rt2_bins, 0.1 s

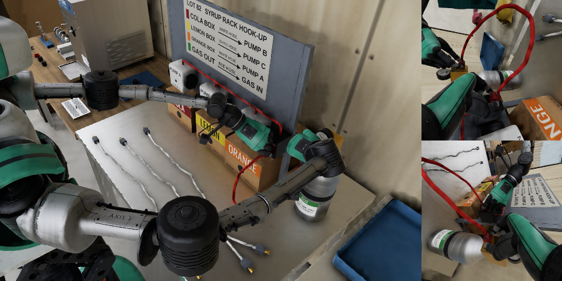R 646 -363 315, 64 1 -77, -1 100 0, 6, tips 16 32 123, 16 62 125, 6 45 62, -10 43 56, -22 42 51. L 645 -211 234, 62 -1 -78, 1 100 -1, 5, tips 17 -35 123, 15 -64 125, 7 -45 62, -10 -43 56, -22 -42 51. Base. Camera 66 -695 944, 45 59 -67, 79 -61 -1

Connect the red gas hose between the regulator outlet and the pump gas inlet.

0 127 129 128 128 128 128 255 128 128 128 128 128 128 128 128 128 128 128 128 128 128 128 126 127 128 128 128 128 255 128 128 128 128 128 128 128 128 128 128 128 128 128 128 128 128 128 128
